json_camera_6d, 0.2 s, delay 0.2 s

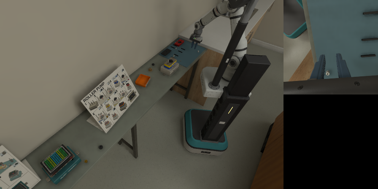R 515 -469 1678, 0 66 75, -77 -48 42, 23. Base. Camera 1947, 0 -66 -75
{"arm": {"position": [0.515, -0.469, 1.678], "rotation": [-0.637, 0.579, -0.508, -0.771, -0.481, 0.418], "gripper": 0.023}, "base": [0.000, 0.000, 0.000]}

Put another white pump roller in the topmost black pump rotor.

{"arm": {"position": [0.580, -0.486, 1.743], "rotation": [-0.638, 0.583, -0.503, -0.770, -0.481, 0.418], "gripper": 0.023}, "base": [0.000, 0.000, 0.000]}
